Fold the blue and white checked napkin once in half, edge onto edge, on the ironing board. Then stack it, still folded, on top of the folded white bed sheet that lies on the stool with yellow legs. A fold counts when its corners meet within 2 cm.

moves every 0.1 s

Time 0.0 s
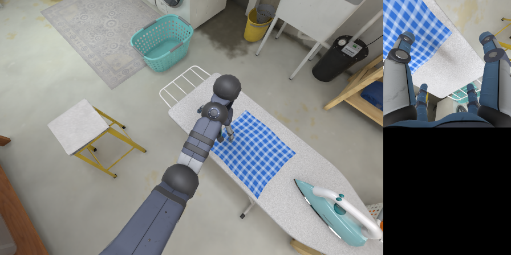C569 R522655313500600500431500573150t500414647i586500647m500586647r414500647e492611256

hold
Ri503500499r497500499
Ri511500495r489500495
Ri517500491r483500491
Ri521500487r479500487
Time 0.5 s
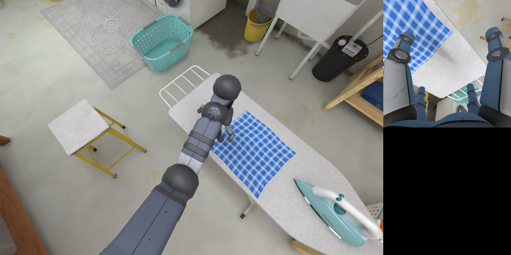C569 R522655313500600500431500573150t500414647i595500643m500586647r405500643e492611256

Ri516500489r484500489
Ri511500492r489500492
Ri507500495r493500495
hold
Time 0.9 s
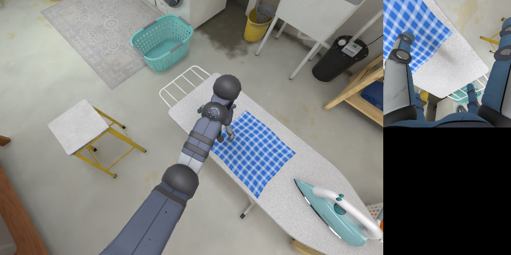C569 R522655313500600500431500573150t500414647i613500630m500586647r387500630e492611256

Ri502500498r498500498
R501500499500503500500t500504500m500496500
R504500498500507500500t500507500m500493500
R506500497500511500500t500510500m500490500
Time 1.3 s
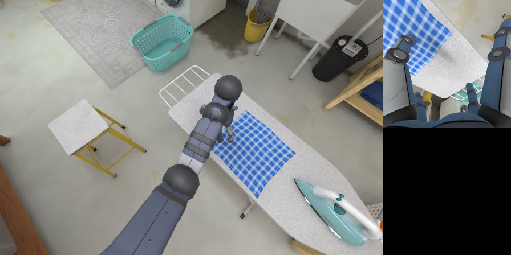C569 R523655313500600500437500578144t500420647i610500633m500580647r390500633e492611256

R508500496501515500500t500510500m500490500
R509501495501517499500t500509500m500490500
R509501494501517499500t500507500m500490500
R509501495502518500500t500505500m500489500
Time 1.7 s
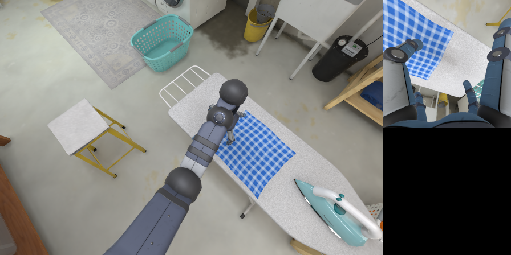C569 R527656310501600502459499591120t500431647i610500633m500567647r390500633e494612254

R510501495502518500500t500505500m500489500
R510501494501517499500t500506500m500489500
R510502494502517499500t500507500m500489500
R509502494503518499500t500508500m500489500
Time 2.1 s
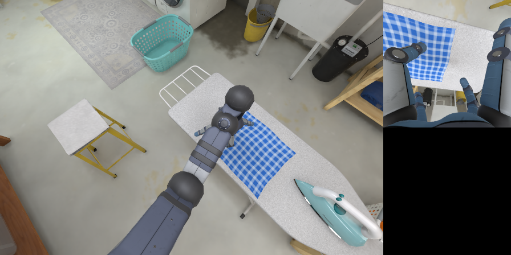C569 R532656308503600504486496599099t500439647i610500633m500554647r390500633e495613252

R509502494503518499500t500508500m500489500
R510503494503517499500t500508500m500488500
R510503493503517499500t500508500m500488500
R509503493504517499500t500507500m500488500
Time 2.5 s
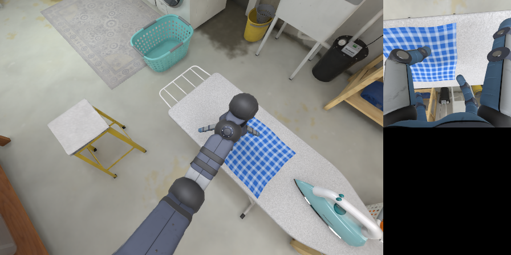C569 R536657305506599508513491599076t500449647i610500633m500540647r390500633e496616249

R509504493505517499500t500508500m500488500
R510505492505517499500t500510500m500494500
R510505492505517499500t500511499m500494499
R510506492506516498500t500511499m500495499
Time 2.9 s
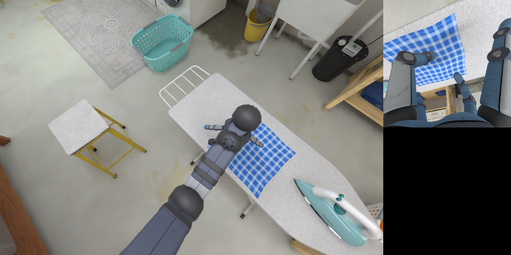C569 R540659302510599513535484592057t500459647i610500633m500532647r390500633e495619244

R510507492507516498500t500511500
R510508491507516498500t500502500m500498500
R511509490508515497500t500508497i503500497m500485495r497500497
R512511489509514496500t500502500i505500496m500499500r495500496
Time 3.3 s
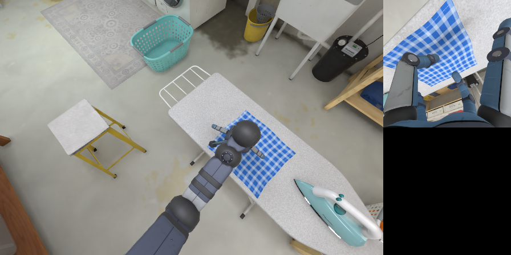C569 R545663299517596521555473579042t500468646i610500633m500526646r390500633e493624237

R512513488510514495500t500503501m500502501
R513516486511512493500t500501501
R514520485512509491500t500506498i501500499m500491497r499500499
R512524485512505489500t500501500i502500498m500502500r498500498
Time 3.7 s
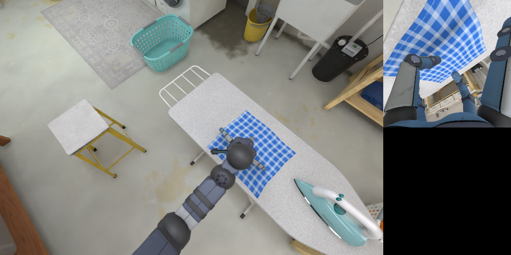C569 R551670293531590532565455562037t500472646i613500631m500525646r387500631e487631226

R509527487511502488500m500503501
R506528489509501489500r497500497
R504524492507500491500i503500497
R502516495504500494500r497500497
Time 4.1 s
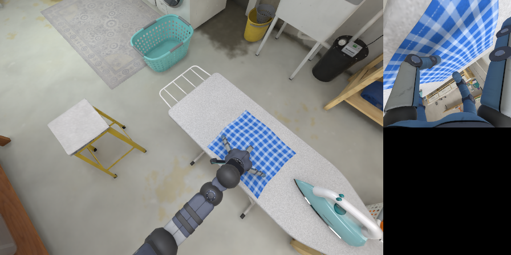C569 R555682288546578543557437553040t500472646i612500631m500528647r388500631e478635216

R500507498r496500497
Ri504500497
Rr498500498
Ri502500498
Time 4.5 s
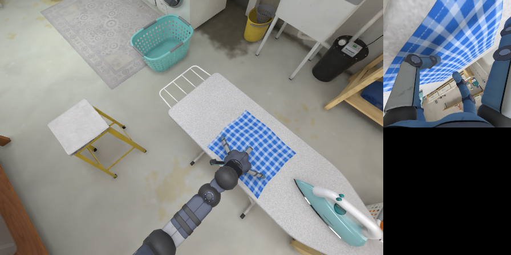C569 R555682288547577544557436552040t500472646i615500629m500528647r385500629e477636215

R500505500
R500510500
hold
hold
hold
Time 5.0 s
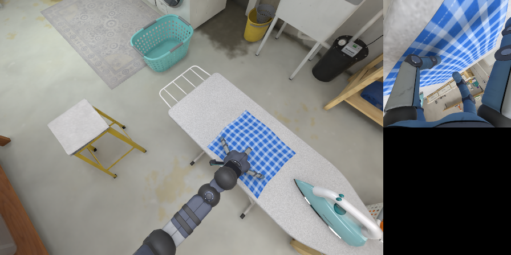C569 R555685288547577544557436552038t500473646i615500629m500528647r385500629e477636215

Rt500499501
hold
Rt500498501
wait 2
R499501499
R495501493t500497501
R490501488
R488502486500500499500
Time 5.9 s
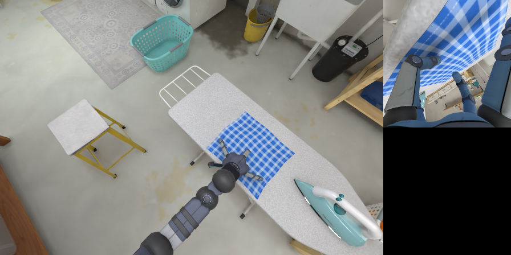C569 R553685285547577544557436552038t500473646i615500629m500528647r385500629e474636212

R488502486
R489502487
R491502489t500495502
R494502493
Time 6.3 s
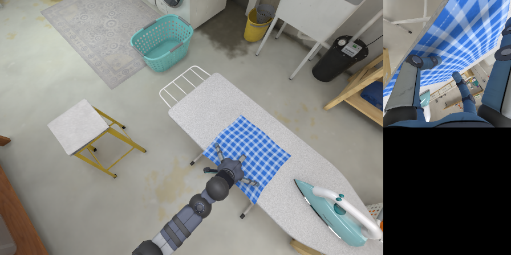C569 R548685280547576544556435552037t500475646i615500629m500528647r385500629e469638207

Rt500494502
Rt500493502
Rt500492502
R499500499t500493502m500499500
R498492499501500499500
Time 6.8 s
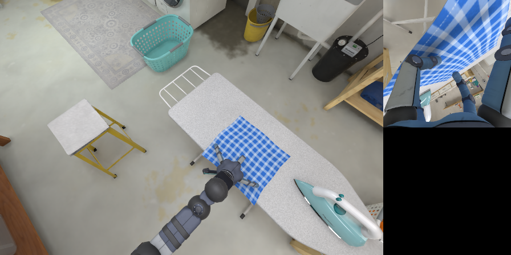C569 R548685280547576544556435552038t500473646i615500629m500528647r385500629e468638207

R493486500503500498500t500494502
R477489502506499498500t500499500
R461497502508498498500t500504499
R453501503508498499500t500507498i499500501m500495498r501500501
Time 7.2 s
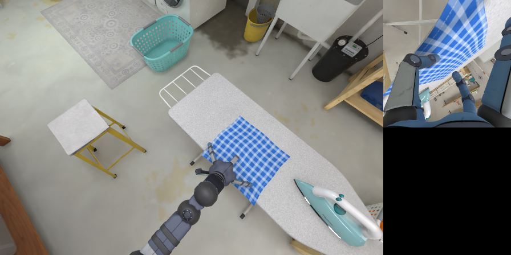C569 R540681280549572549554431548042t500468648i615500629m500527647r385500629e461638200

R453500506507498499500t500504499i499500500m500499500r501500500
R454501509507499497500i499500500m500501500r500500499
R456506511506500496500i501500499m500502501r499500499
R464517512504501494500i501500499
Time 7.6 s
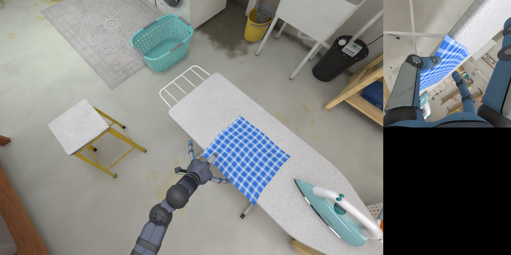C569 R517682284551564558550424541037t500473646i614500629m500526646r386500629e459637188

R473526512501502492500r500500501
R481526510499502492500r500500501
R487520508499502494500
R494511504
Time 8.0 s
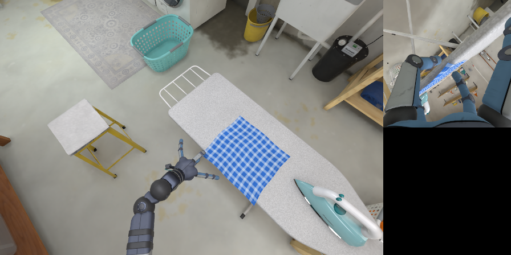C569 R509692288559558556542418539037t500473646i614500629m500527647r386500629e463638194

hold
R500501499499500500500
Rr498500498
hold
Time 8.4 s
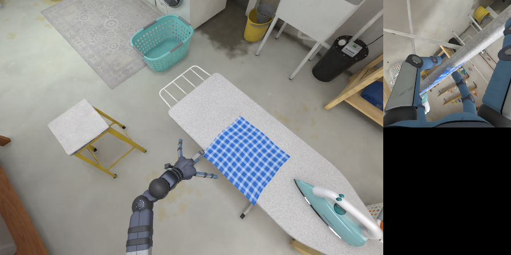C569 R508693289560558556542418539037t500473646i614500629m500527647r387500631e463638195

R502500501
R510501505
R516502508t500502500m500498500r498500498
R517501511t500503499m500495498r499500499
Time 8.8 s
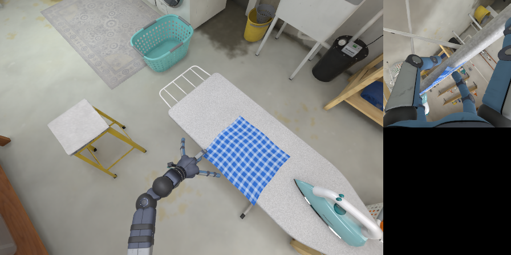C569 R512693291560557556542418539037t500474646i614500629m500526647r387500631e463638197

R514499512t500508497i499500502m500487495r501500500
R507493507t500502500i501500500m500497500r498500498
R500489500t500503501m500497501
R498489497t500505502m500497503
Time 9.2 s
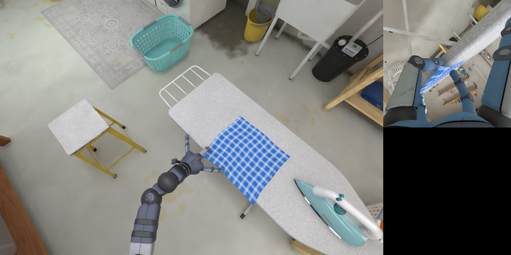C569 R515691294560558556542418539025t500478646i615500629m500520646r389500633e463638199

R498491499t500509501m500492501
R499495499t500506499m500495498
Rt500511494i497500502m500483491r499500499
Rt500501500i499500500m500498500r497500497
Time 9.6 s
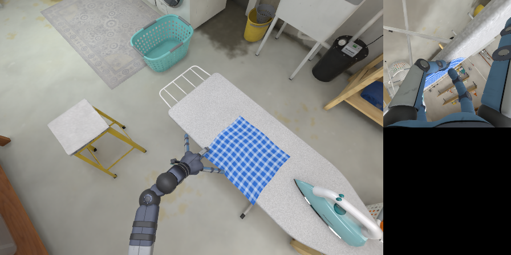C569 R515688293560558556542418539007t500488645i614500630m500511644r389500632e463638198

Rt500501502m500500503
Rm500503504
Rt500503501m500498502
Rt500505500i501500500m500495500
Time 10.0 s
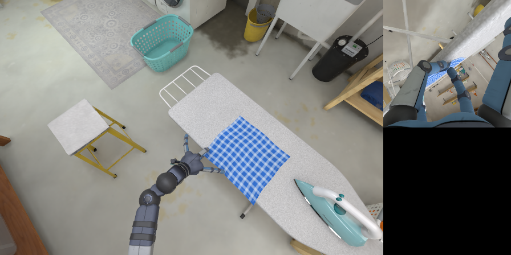C569 R515688293560558556542418539006t500489647i614500629m500510647r389500632e463638198

Rt500505500m500495500
Rt500500499m500494499
Rt500499499m500493501
Rm500492501
